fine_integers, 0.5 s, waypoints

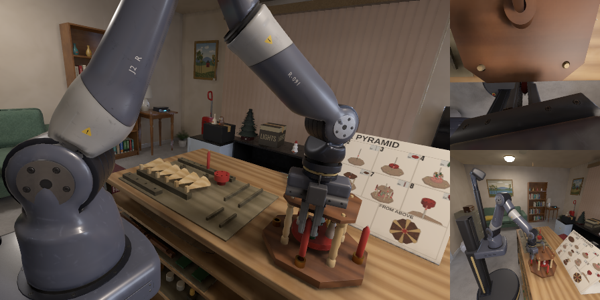R 387 -285 1004, 0 0 -100, 27 -96 0, 13. Base. Camera -52 -377 1287, 77 57 -30, 61 -79 7
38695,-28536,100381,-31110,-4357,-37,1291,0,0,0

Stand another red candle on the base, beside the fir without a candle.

38786,-28438,99984,-31109,-4361,-41,885,15,20,1
